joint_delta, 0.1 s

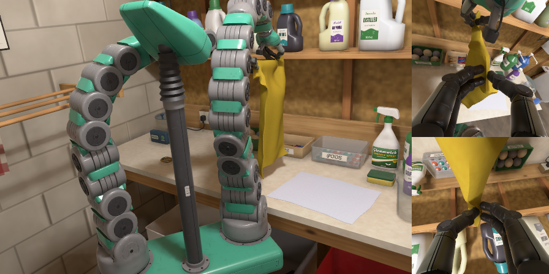R joints 38 -6 2 19 -9 27 -74, 335 -505 516, 48 -50 -72, 79 59 12, 0, tips 0 -9 146, 12 7 147, -12 6 147. L joints -68 -1 -2 20 8 15 102, 233 -355 502, 26 -82 -50, -87 -43 25, 1, tips 0 19 145, 12 -1 145, -12 2 143. Camera -921 160 701, 91 -25 -34, -30 -95 -10

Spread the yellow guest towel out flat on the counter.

R500500500501500498500500t500534478i500473485m500474485 L500499500501499499498499t500469484i500519488m500519489
